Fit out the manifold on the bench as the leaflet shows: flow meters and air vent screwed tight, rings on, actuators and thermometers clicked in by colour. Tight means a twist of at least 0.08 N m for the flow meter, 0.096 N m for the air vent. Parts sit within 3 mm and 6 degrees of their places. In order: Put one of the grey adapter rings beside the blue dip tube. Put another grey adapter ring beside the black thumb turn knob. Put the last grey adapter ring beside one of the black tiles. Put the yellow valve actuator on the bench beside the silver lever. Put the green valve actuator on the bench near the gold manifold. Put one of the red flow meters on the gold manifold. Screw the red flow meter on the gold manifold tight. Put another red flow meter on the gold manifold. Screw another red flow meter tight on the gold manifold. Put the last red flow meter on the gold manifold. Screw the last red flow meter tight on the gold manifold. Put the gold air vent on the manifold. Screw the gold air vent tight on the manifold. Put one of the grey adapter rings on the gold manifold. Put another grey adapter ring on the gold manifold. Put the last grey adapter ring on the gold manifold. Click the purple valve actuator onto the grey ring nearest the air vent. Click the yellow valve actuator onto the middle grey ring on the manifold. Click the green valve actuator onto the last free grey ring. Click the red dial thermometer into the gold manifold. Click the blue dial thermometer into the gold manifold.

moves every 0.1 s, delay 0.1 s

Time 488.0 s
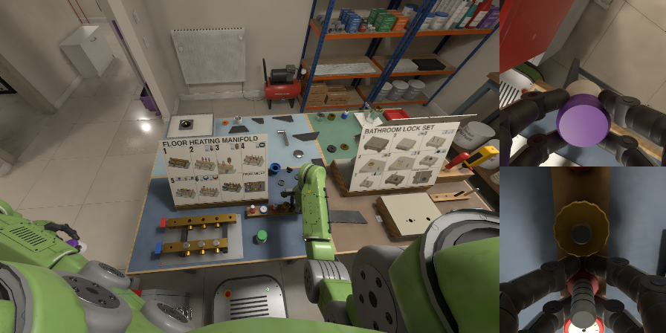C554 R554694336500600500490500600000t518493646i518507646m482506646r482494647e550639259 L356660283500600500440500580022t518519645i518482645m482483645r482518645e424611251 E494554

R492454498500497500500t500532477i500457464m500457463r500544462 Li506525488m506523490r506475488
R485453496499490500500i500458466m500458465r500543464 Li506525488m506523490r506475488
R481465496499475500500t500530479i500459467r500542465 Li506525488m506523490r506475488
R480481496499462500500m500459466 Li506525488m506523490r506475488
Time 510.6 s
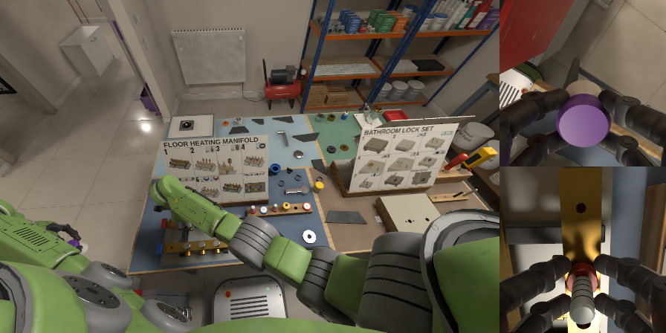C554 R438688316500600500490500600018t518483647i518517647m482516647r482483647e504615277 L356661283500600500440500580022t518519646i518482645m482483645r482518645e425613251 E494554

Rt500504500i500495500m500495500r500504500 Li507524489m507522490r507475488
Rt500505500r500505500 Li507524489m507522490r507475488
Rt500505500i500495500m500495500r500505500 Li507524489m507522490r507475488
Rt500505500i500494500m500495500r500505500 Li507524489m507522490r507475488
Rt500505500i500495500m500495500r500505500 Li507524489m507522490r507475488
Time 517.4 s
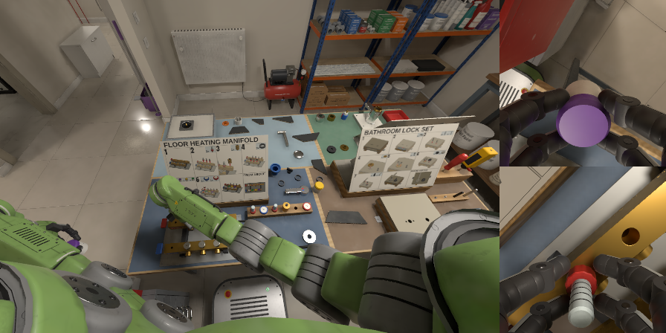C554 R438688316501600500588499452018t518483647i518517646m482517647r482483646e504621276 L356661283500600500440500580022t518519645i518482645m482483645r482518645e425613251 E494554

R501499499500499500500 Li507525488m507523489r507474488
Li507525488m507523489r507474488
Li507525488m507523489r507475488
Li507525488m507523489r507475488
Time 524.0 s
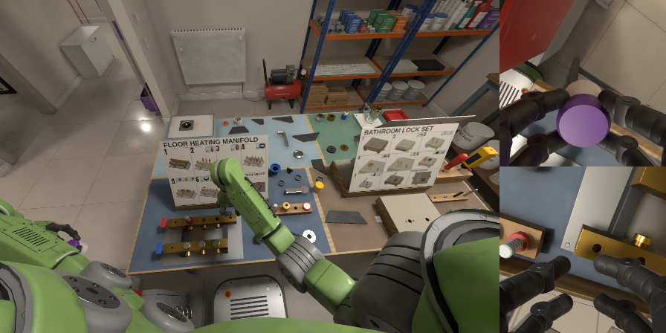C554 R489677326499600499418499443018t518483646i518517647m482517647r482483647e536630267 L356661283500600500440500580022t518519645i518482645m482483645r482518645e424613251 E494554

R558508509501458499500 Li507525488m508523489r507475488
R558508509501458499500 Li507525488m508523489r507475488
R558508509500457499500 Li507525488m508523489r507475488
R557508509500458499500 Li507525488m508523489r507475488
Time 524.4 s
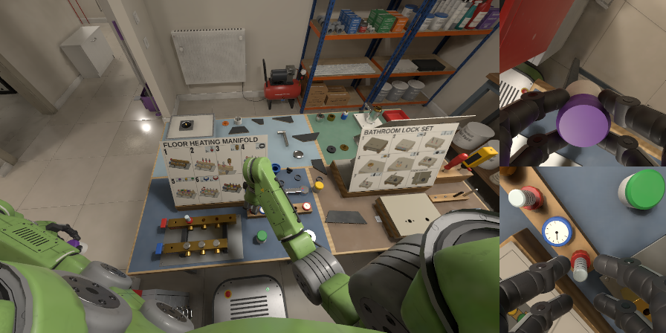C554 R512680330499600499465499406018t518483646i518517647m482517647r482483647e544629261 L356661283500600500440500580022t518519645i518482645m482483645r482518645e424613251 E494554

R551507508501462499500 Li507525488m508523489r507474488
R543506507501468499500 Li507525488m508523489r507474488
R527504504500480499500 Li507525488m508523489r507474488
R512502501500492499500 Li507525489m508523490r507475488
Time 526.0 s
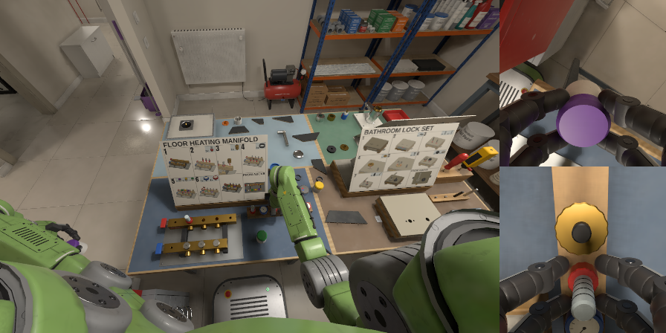C554 R529698334500600499509499400020t518482647i518518647m482518647r482482647e547631259 L356661283500600500440500580022t518519645i518482645m482483645r482518645e424613251 E494554

Li507525489m508523490r507475488
Li507525488m508523489r507475488
Li507525488m508523489r507475488
Rt500504500i500495500m500495500r500505500 Li507525489m508523490r507475488
Rt500505500 Li507525489m508523490r507475488
Ri500495500m500495500r500505500 Li507525488m508523489r507475488
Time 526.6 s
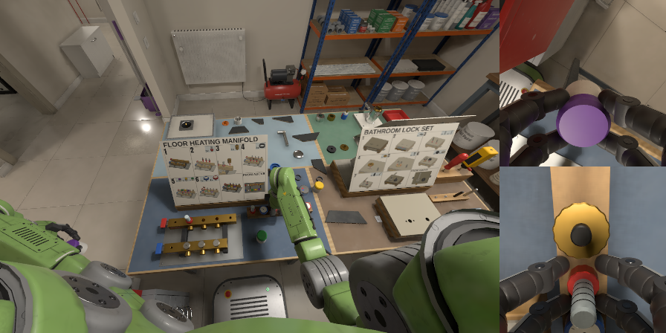C554 R529699334500600500509500400016t518484647i518516647m482516647r482484647e547631259 L356661283500600500440500580022t518519645i518482645m482483645r482518645e424613251 E494554

Rt500505500i500495500m500495500r500506500 Li507525488m508523489r507475488
Rt500505500i500495500m500495500r500506500 Li507525488m508523489r507475488
Rt500505500i500495500m500495500r500506500 Li507525489m508523490r507475488
Rt500505500i500494500m500495500r500506500 Li507525488m508523489r507474488
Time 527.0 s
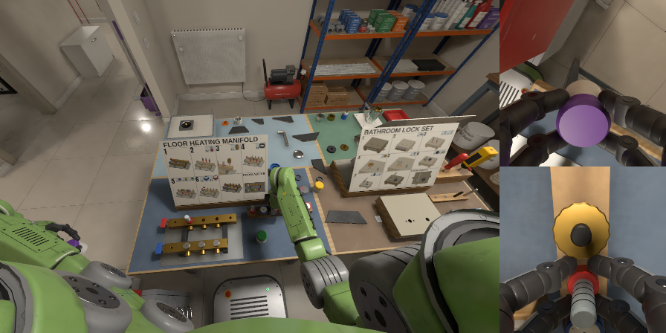C554 R529699334500600500509500400005t518490647i518510647m482510647r482491647e547631259 L356661283500600500440500580022t518519645i518482645m482483645r482518645e424613251 E494554

Rt500500499i500499499m500499499r500502499 Li508525488m508523489r507475488
Rt500510495i500484492m500484492r500516492 Li508525488m508523489r507475488
Rt500522487i500467479m500467479r500533478 Li508525489m508523490r507475488
Rt500532478i500456464m500456464r500544463 Li508525488m508523489r507475488
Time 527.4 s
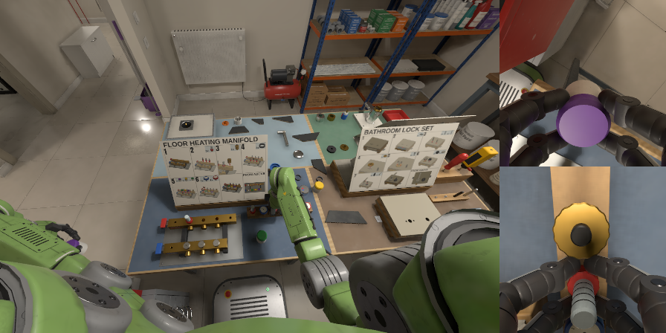C554 R529699334500600500509500400000t518493645i518506645m482507646r482494646e547631259 L356661283500600500440500580022t518519645i518482645m482483645r482518645e424613251 E494554

Ri500459466m500458466r500542465 Li508525488m508523489r507475488
R501494499 Li508525488m508523489r507475488
R501481499i500460467 Li508525488m508523489r507475488
R499467499501499500500 Li508525488m508523489r507474488
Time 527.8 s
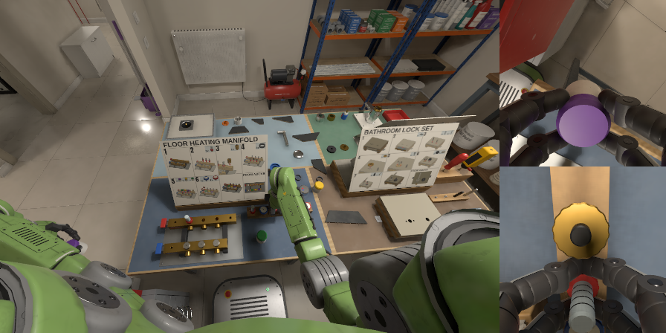C554 R529697334500600500509500400000t519495644i518505645m482505645r482495645e547631259 L356661283500600500440500580022t518519645i518482645m482483645r482518645e424613251 E494554

R492454498 Li508525488m508523489r508474488
R486454495500492500500 Li508525488m508523489r508474488
R483466495499478500500 Li508525489m508523490r508475488
R482481494499465500500 Li508525489m508523490r508475488
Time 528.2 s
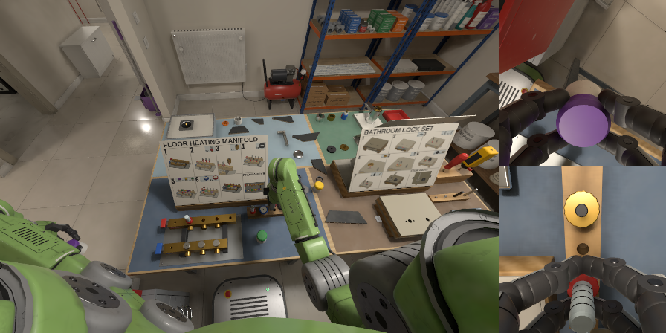C554 R525680333500600501518501402000t519495644i518505645m482505645r482495645e546625259 L356661283500600500440500580022t518519645i518482645m482483645r482518645e424613251 E494554

R479490494499459500500 Li508525488m508523489r508475488
R476493493499458500500 Li508525488m508523489r507475488
R474495493500459500500 Li508525489m508523490r507475488
R472496492500459501500 Li508525489m508523490r507475488
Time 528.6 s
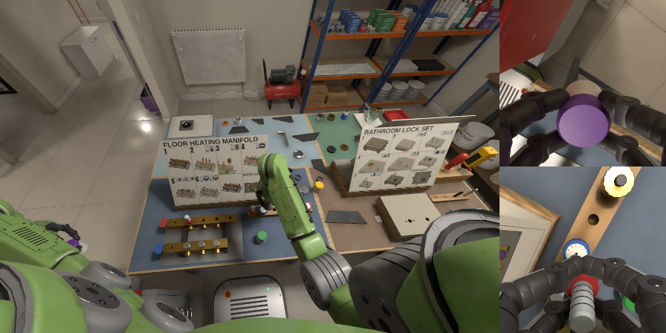C554 R515676331501600500568500427000t519495644i518505645m482505645r482495645e545622260 L356661283500600500440500580022t518519645i518482645m482483645r482518645e424613251 E494554

R472498491500459501500 Li508525488m508523489r508475488
R472497491500459501500 Li508525488m508523489r508475488
R472497492500458501500 Li508525488m508523489r508475488
R471497493500458501500 Li508525489m508523490r508475488
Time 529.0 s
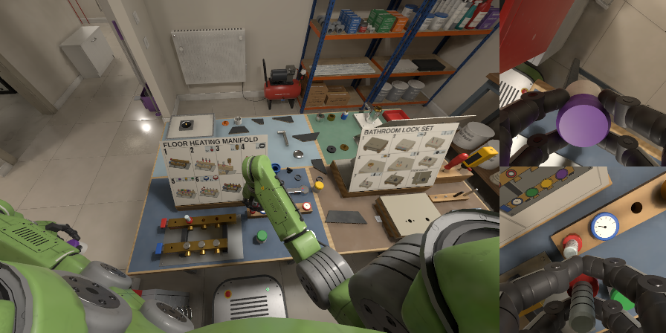C554 R503675327500600500597500477000t519495644i518505645m482505645r482495645e542620261 L356661283500600500440500580022t518519645i518482645m482483645r482518645e424613251 E494554

R471498492500459500500 Li508525488m508523489r508475488
R472497491500459500500 Li508525488m508523489r508475488
R472497492500459501500e490490505 Li508525488m508523489r508475488
R472497492500459501500e489493506 Li508525488m508523489r508475488
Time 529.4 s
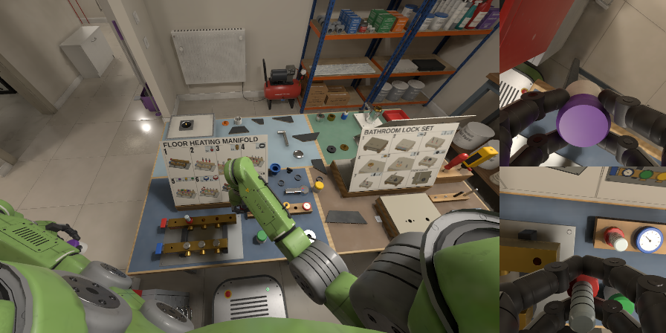C554 R491674324501600500593499536000t519495644i518505645m482505645r482495645e538617264 L356661283500600500440500580022t518519645i518482645m482483645r482518645e424613251 E494554

R471496492500459501500e487497506 Li508525488m508523489r508474488
R472497491500459501500e487499506 Li508525488m508523489r508474488
R472497492500459501500 Li508525488m508523489r508474488
R474498492500460501500 Li508525489m508523490r508475488
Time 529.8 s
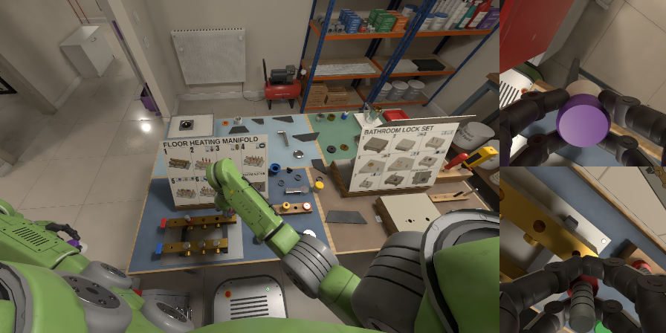C554 R479673321500600500558500582000t519495644i518505645m482505645r482495645e532615266 L356660283500600500440500580022t518519645i518482645m482483645r482518645e424613251 E494554

R477498493500465501500 Li508525489m508523490r508475488
R483498494500474501500 Li508525488m508523489r508475488
R491498496500486500500 Li508525488m508523489r508475488
Li508525489m508523490r508475488
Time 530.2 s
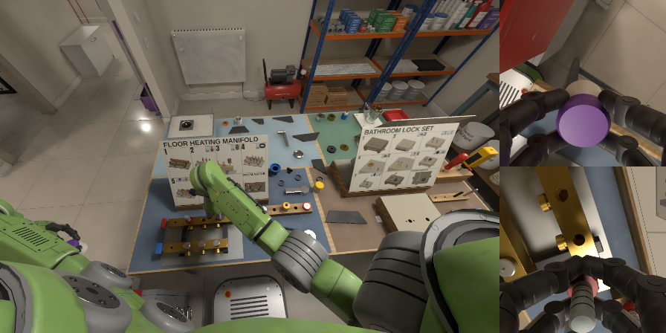C554 R470673319500600500517500599000t519495644i518505645m482505645r482495645e528613268 L356661283500600500440500580022t518519645i518482645m482483645r482518645e425613251 E494554

R502499499500500501500 Li508525489m508523490r508475488
Li508525488m508523489r508475488
Li508525488m508523489r508475488
R499503500 Li508525489m508523490r508475488
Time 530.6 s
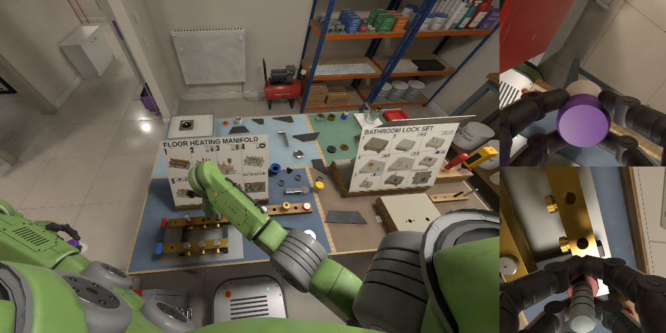C554 R470673319500600500515500599000t519495644i518505645m482505645r482495645e528613268 L356660283500600500440500580022t518519645i518482645m482483645r482518645e424613251 E494554

R494513501 Li508525489m508523490r508475488
R491522501 Li508525488m508523489r508475488
R493524500 Li508525488m508523489r508475488
R497522499 Li508525488m508523489r508475488
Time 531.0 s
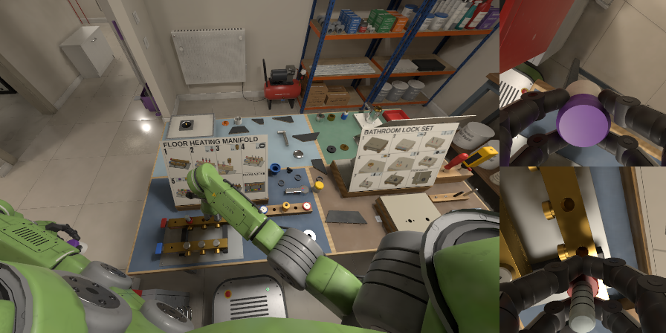C554 R467679319500600499516501599000t519495644i518505645m482504645r482495645e526616269 L356661283500600500440500580022t518519645i518482645m482483645r482518645e424613251 E494554

R500518499 Li508525489m508523490r508475488
R501513499 Li508525488m508523489r508475488
R502511499 Li508525488m508523489r508475488
R502509499 Li508525488m508523489r508475488
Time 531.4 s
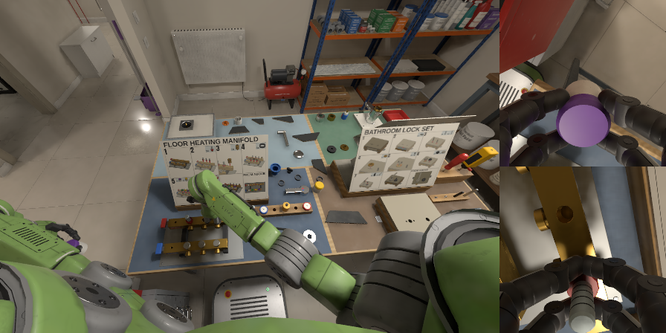C554 R466686319500600500516501599000t519495644i518505645m482504645r482495645e525618269 L356660283500600500440500580022t518519645i518482645m482483645r482518645e425613251 E494554

Li508525488m508523489r508475488
Li508525488m508523489r508475488
R502500499 Li508525488m508523489r508474488
Li508525488m508523489r508474488
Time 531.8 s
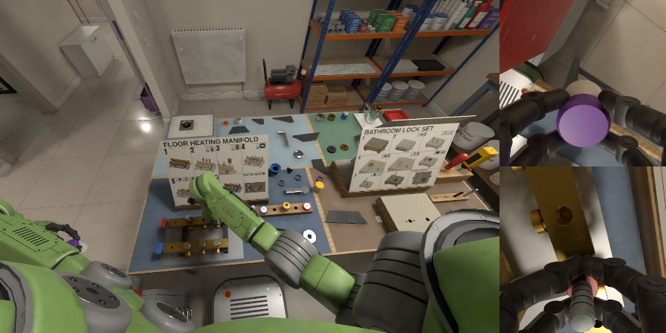C554 R467688319500600500516500599000t519495644i518505645m482504645r482495645e526619270 L356661283500600500440500580022t518519645i518482645m482483645r482518645e425613251 E494554

R502500499500509500500 Li508525488m508523489r508475488
R502500499500529500500 Li508525489m508523490r508475488
R502500499500547500500 Li508525489m508523490r508475488
R502500499500556500500 Li508525488m508523489r508475488
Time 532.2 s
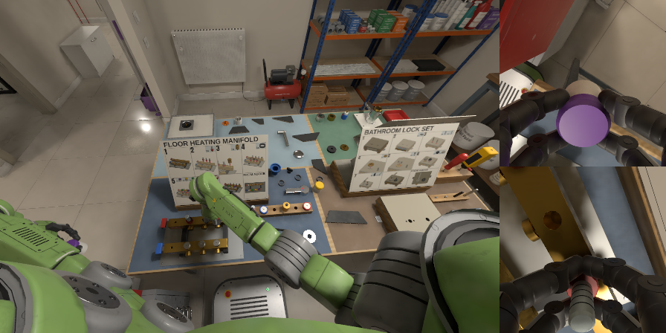C554 R467688319500600500549500587000t519495644i518505645m482504645r482495645e526620270 L356661283500600500440500580022t518519645i518482645m482483645r482518645e425613251 E494554

R502500499500558500500 Li508525488m508523489r508475488
R502500499501557500500 Li508525488m508523489r508475488
R501500499501557500500 Li508525489m508523490r508475488
R501500499500557500500 Li508525488m508523489r508475488
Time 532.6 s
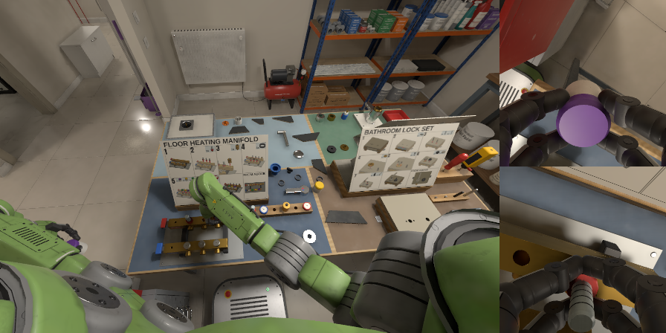C554 R467688319500600500597500524000t519495644i518505645m482504645r482495645e526623269 L356661283500600500440500580022t518519645i518482645m482483645r482518645e425613251 E494554

R502500500500557500500 Li508525488m508523489r508475488
R502500500500557500500 Li508525488m508523489r508475488
R502500500500557500500 Li508525488m508523489r508475488
R502500500500557500500 Li508525488m508523489r508475488
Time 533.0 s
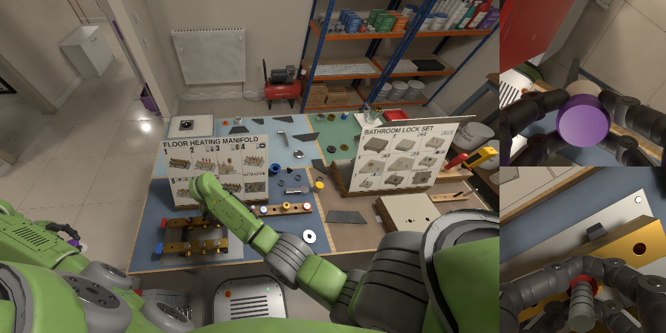C554 R467688319500600499584500446000t519495644i518505645m482504645r482495645e526626270 L356661283500600500440500580022t518519645i518482645m482483645r482518645e425613251 E494554

R502500500501557500500 Li508525488m508523489r508474488
R502500500501557500500 Li508525488m508523489r508474488
R502500500500557500500e499502501 Li508525488m508523489r508475488
R502500500500557500500 Li508525489m508523490r508475488
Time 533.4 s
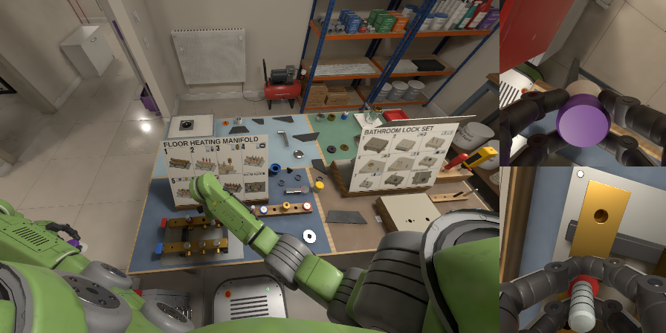C554 R466688319500600500519500402000t519496644i518505645m482504645r482495645e526628270 L356661283500600500440500580022t518519645i518482645m482483645r482518645e425613251 E494554

R502500500500557500500 Li508525489m508523490r508475488
R502500500500557500500 Li508525488m508523489r508475488
R502500500500557500500 Li508525488m508523489r508475488
R502500500500557500500 Li508525488m508523489r508475488
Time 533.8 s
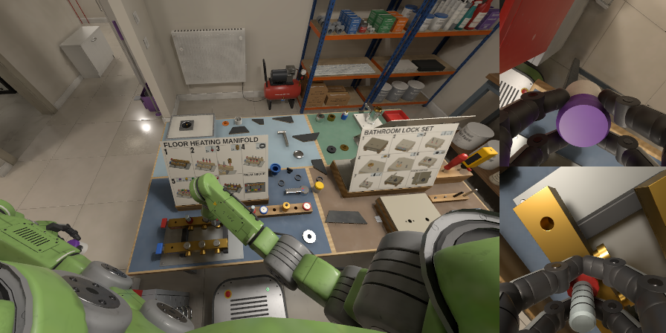C554 R466689319500600500442500419000t519496644i518505645m482504645r482495645e526631269 L356661283500600500440500580022t518519645i518482645m482483645r482518645e425613251 E494554

R502500500500557500500 Li508525489m508523490r508475488
R502500500499557500500 Li508525488m508523489r508475488
R502500500499557500500 Li508525488m508523489r508475488
R502500500500556500500 Li508525488m508523489r508475488
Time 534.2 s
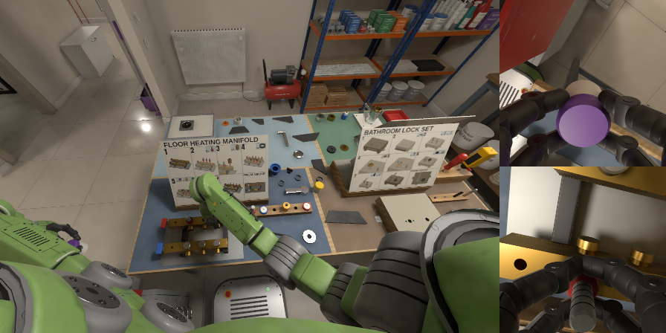C554 R466689319500600499401500486000t519496644i518505645m482504645r482495645e526633270 L356661283500600500440500580022t518519645i518482645m482483645r482518645e425613251 E494554

R502500499500557500500 Li508525489m508523490r508475488
R502500499500557500500 Li508525488m508523489r508475488
R502500499500557500500 Li508525488m508523489r508475488
R502500499500557500500 Li508525488m508523489r508475488
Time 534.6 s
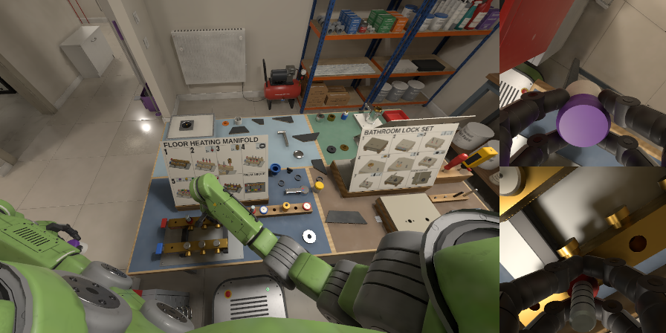C554 R466689319500600500422500562000t519496644i518505645m482504645r482495645e525635270 L356661283500600500440500580022t518519645i518482645m482483645r482518645e425613251 E494554

R502500499500549500500 Li508525489m508523490r508475488
R502500499500528500500 Li508525488m508523489r508475488
Li508525488m508523489r508475488
Li508525488m508523489r508475488
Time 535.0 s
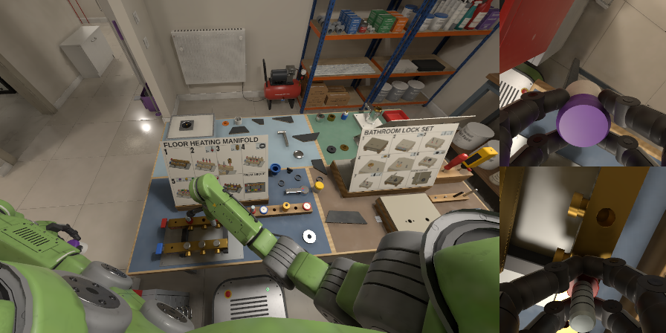C554 R466689319500600500457500590000t519496644i518505645m482504645r482495645e525636270 L356661283500600500440500580022t518519645i518482645m482483645r482518645e425613251 E494554

Li508525489m508523490r508475488
Rt500527482i500461469m500462469r500540468 Li508525488m508523489r508475488
Rt500515491i500475484m500475484r500526483 Li508525488m508523489r508475488
Rt500497500i500499498m500499498r500502497 Li508525488m508523489r508475488
Rt499488502i500511502m500512502r500489501 Li508525489m508523490r508475488
Ri500511502r500489501 Li508525488m508523489r508475488
Ri500512502r500490502 Li508525488m508523489r508475488
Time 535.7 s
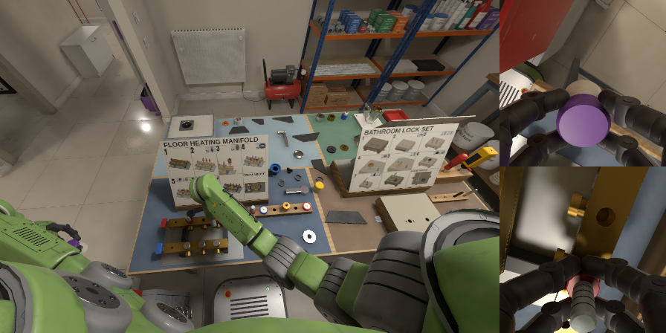C554 R467689319500600500457500590008t518487646i518511646m482512646r482489646e525636270 L356661283500600500440500580022t518519645i518482645m482483645r482518645e425613251 E494554

Rt500497501i500509501m500506501r500494501 Li508525488m508523489r508475488
R501499500i500503500m500502500 Li508525489m508523490r508475488
R501499500500491500500r500499500 Li508525488m508523489r508475488
R500499500500469500500i500498500 Li508525488m508523489r508475488
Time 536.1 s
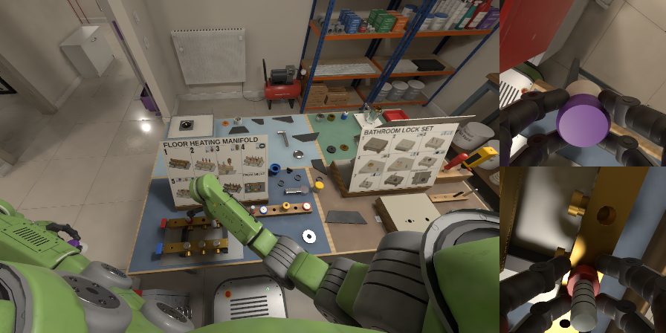C554 R467689319500600500453500588019t518483647i518518646m482517646r482483647e525636270 L356661283500600500440500580022t518519645i518482645m482483645r482518645e425613251 E494554

R500499499500449500500 Li508525488m508523489r508475488
R500499499500440500500 Li508525489m508523490r508475488
R501499499500439501500 Li508525488m508523489r508475488
R502500499500439500500e500492500 Li508525488m508523489r508475488
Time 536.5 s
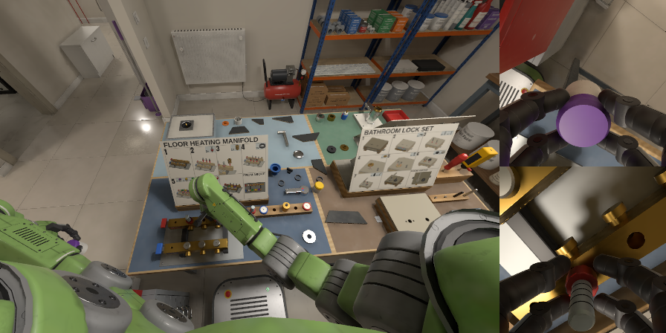C554 R466689319500600500404500529017t518483647i518516646m482517646r482483646e525634270 L356661283500600500440500580022t518519645i518482645m482483645r482518645e425613251 E494554

R502499499500439500500 Li508525488m508523489r508475488
R501499499500439500500 Li508525489m508523490r508475488
R500499499500439500500 Li508525488m508523489r508475488
R501499499500439500500 Li508525488m508523489r508475488
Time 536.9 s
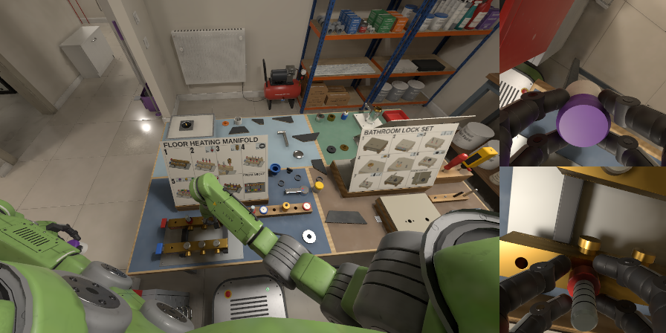C554 R466689319500600500416500446017t518483647i518516646m482517646r482483646e525631270 L356661283500600500440500580022t518519645i518482645m482483645r482518645e425613251 E494554

R501499499500439500500 Li508525488m508523489r508475488
R501499499500439500500 Li508525488m508523489r508475488
R501499499500439500500 Li508525488m508523489r508475488
R501499499500439500500 Li508525488m508523489r508475488
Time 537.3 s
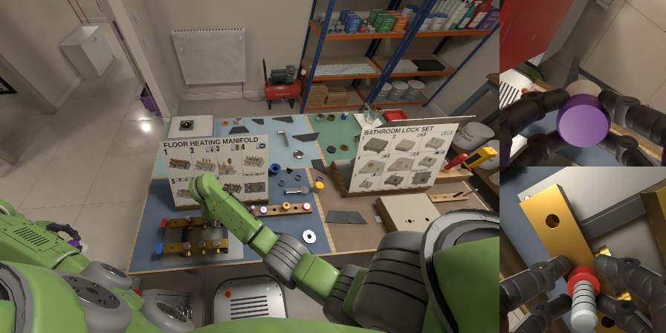C554 R466689319500600499487500401017t518483647i518516646m482517646r482483646e525629270 L356661283500600500440500580022t518519645i518482645m482483645r482518645e425613251 E494554

R501499499500439500500 Li508525488m508523489r508475488
R501499499500439501500 Li508525488m508523489r508475488
R501499499500439501500 Li508525488m508523489r508475488
R502499499501439500500e500491499 Li508525488m508523489r508475488
